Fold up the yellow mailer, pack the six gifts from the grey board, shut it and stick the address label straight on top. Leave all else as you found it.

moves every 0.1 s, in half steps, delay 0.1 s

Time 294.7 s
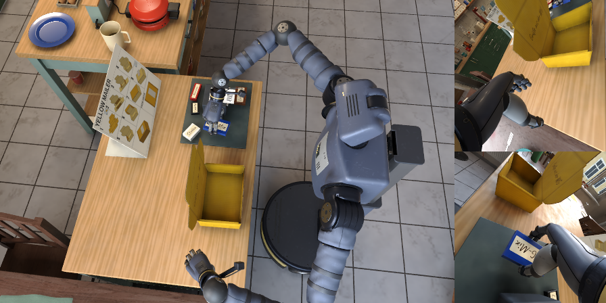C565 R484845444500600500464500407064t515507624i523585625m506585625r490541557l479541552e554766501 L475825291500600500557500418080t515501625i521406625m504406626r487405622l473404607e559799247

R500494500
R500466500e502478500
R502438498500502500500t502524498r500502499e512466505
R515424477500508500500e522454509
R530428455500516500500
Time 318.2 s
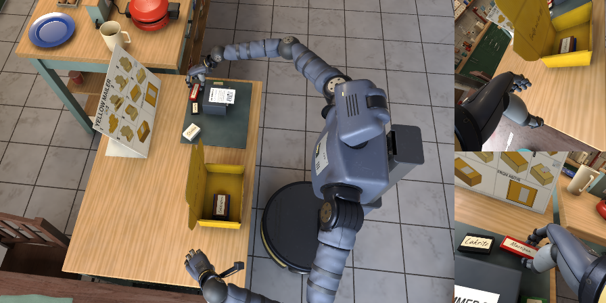C565 R458854502492595470403500525029t515524624i524568625m507568626r490540560l479540555e562789502 L475825291500600500557500418080t515501625i521406625m504406626r487405622l473404607e559799247

R498466506
R498452510r500501498l500501498
R501450514
R500468510m499487495r499501499l500501498
R500488504
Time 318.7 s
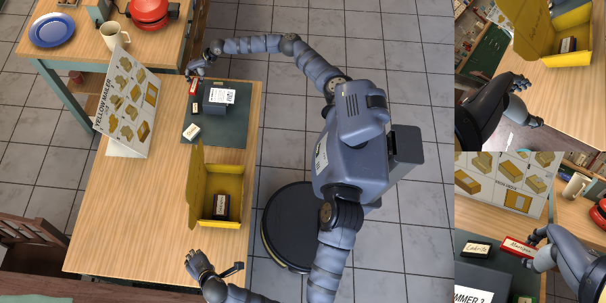C565 R458844504492595470403500525029t515524624i524568625m506568626r490541557l478541552e563785503 L475825291500600500557500418080t515501625i521406625m504406626r487405622l473404607e559799247

hold
Rr500501499
R500494500
R500466500
R502436496
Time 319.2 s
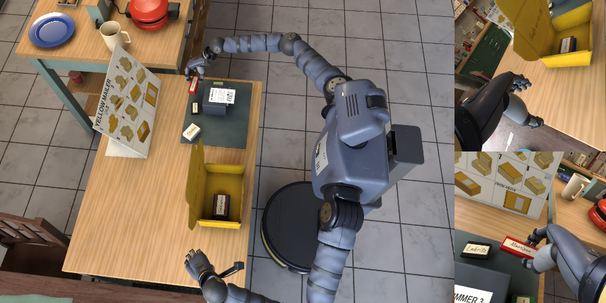C565 R458843505492595470403500525029t515524624i524568625m506568626r490543556l478542551e563785503 L475825291500600500557500418080t515501625i521406625m504406626r487405622l473404607e559799247

R509418482
R520418461
R533446436500498500500e539468520
R542478414
R546496402498496500500
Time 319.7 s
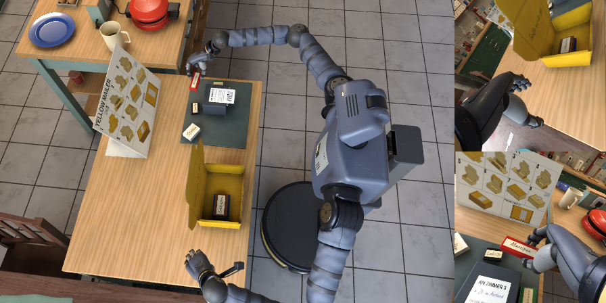C565 R464826492492595470403499525029t515524624i524568625m506568626r490543556l478542551e571777508 L475825291500600500557500418080t515501625i521406625m504406626r487405622l473404607e558800247

R543500398
R545504400500496498500
R547504402500496498500
R547504402498496500500
R547502400498496500500
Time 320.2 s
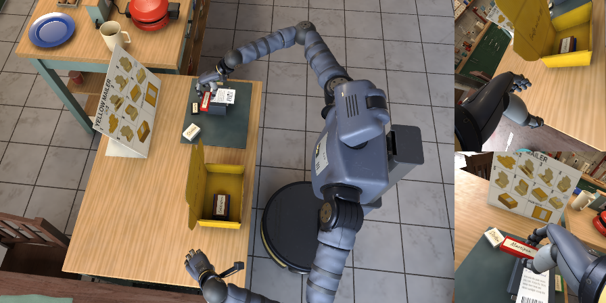C565 R475826467493595470402499522029t515524624i524568625m506568626r490543556l478542551e576776510 L475825291500600500557500418080t515501625i521406625m504406626r487405622l473404607e558800247

R547502400
R545504398500496498500e480506493
R545504400e471506489
R545504400500496500500e465512486
R543502400e457518482
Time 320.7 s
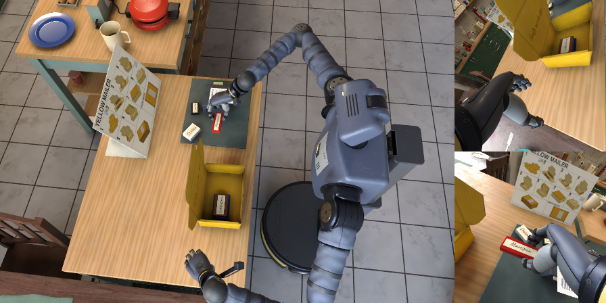C565 R488827440494595470402500519029t515524624i524568625m506568626r490543556l478542551e573778509 L475825291500600500557500418080t515501625i521406625m504406626r487405622l473404607e559799247

R539500400498496498500e445516475
R531500396498496498500
R521500393500496500500
R509500389500496500500
R499498390500496500500
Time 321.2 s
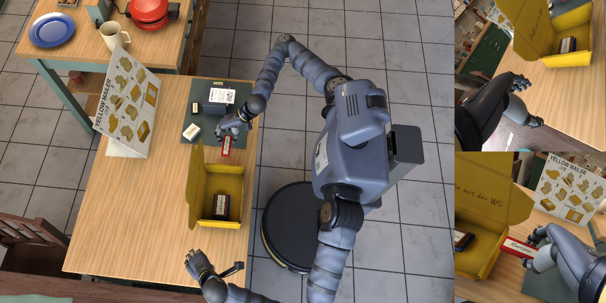C565 R496827410495595469401500516029t515524624i524568625m506568626r490543556l478542551e552786497 L475825291500600500557500418080t515501625i521406625m504406626r487405622l473404607e559799247

R489496390500496500500e408514416
R483496391500496500500e414508410
R481496393500496500500e424506405
R481498395500496500500
R481496397500496500500
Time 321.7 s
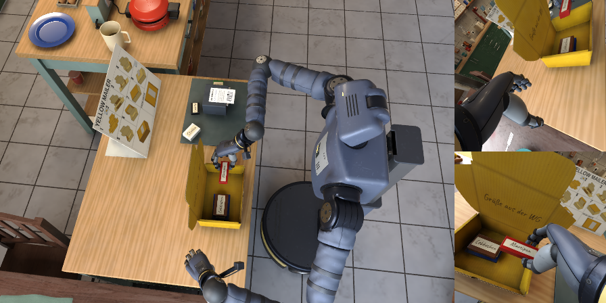C565 R492827380496595469401500512029t515524624i524568625m506568626r490543556l478542551e530789472 L475825291500600500557500418080t515501625i521406625m504406626r487405622l473404607e559799247

R483500399500496500500
R484516411e466508415
R487540429498498500500
R490562460
R497572488
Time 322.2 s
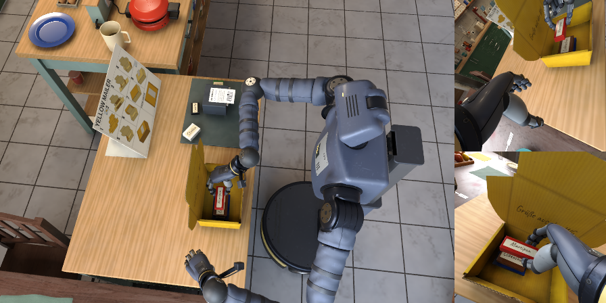C565 R488832360497595469400500510029t515524624i524568625m506568626r490543556l478542551e523792454 L475825290500600500557500418080t515501625i521406625m504406626r487405622l473404607e559799247

R500564504
R502546504e508518502
R502526500
hold
hold
